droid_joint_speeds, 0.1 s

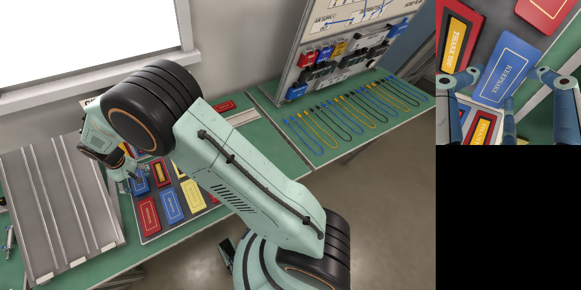R joints -37 42 89 -7 42 -46, 433 339 864, 1 0 -100, 4 100 1, 68, tips 0 -48 147, 33 20 146, -33 20 146. Torso joints 278. Base. Head -28 56. Camera 35 177 1516, 49 -26 -83, -47 -88 0

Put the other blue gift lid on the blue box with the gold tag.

[0.00, 0.01, 0.00, 0.00, -0.01, 0.00, 0.63, 0.000, 0.000, 0.000, 0.000, 0.000, 0.000, 0.000, 0.000, 0.000, 0.000, 0.000, 0.000, 0.00, 0.00, 0.00]
